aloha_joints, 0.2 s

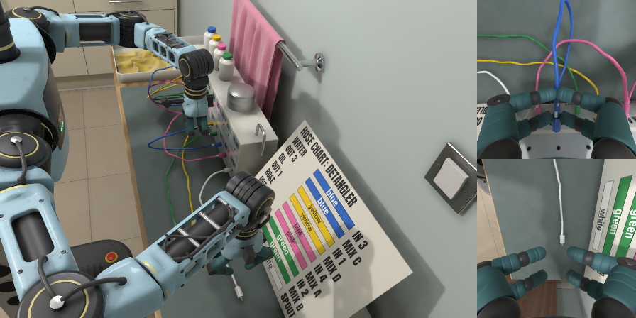R joints 76 82 -76 111 88 -90 29, 417 -384 910, 0 0 -100, 100 0 0, 24, tips 19 -20 109, 19 20 109, -19 20 109, -19 -20 109. L joints 77 27 -79 100 80 -97 -23, 448 57 899, 0 0 -100, 8 100 0, 0, tips 19 6 110, 19 -7 110, -19 -13 108, -19 12 108. Torso joints 651. Base. Camera 224 -723 1590, 31 65 -69, 93 -34 10
[1.345, 0.471, -1.373, 1.744, 1.388, -1.693, -0.406, 0.00, 0.019, 0.006, 0.110, 0.019, -0.007, 0.110, -0.019, -0.013, 0.108, -0.019, 0.012, 0.108, 1.318, 1.437, -1.322, 1.944, 1.535, -1.578, 0.504, 0.22, 0.019, -0.020, 0.109, 0.019, 0.020, 0.109, -0.019, 0.020, 0.109, -0.019, -0.020, 0.109, 0.651, 0.000, 0.000, 0.000]

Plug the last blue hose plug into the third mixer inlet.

[1.375, 0.452, -1.394, 1.674, 1.405, -1.675, -0.444, 0.00, 0.019, 0.001, 0.106, 0.019, 0.001, 0.104, -0.019, -0.007, 0.104, -0.019, 0.006, 0.104, 1.321, 1.437, -1.320, 1.944, 1.538, -1.582, 0.504, 0.22, 0.019, -0.020, 0.109, 0.019, 0.021, 0.109, -0.019, 0.021, 0.109, -0.019, -0.021, 0.109, 0.650, 0.000, 0.000, 0.000]
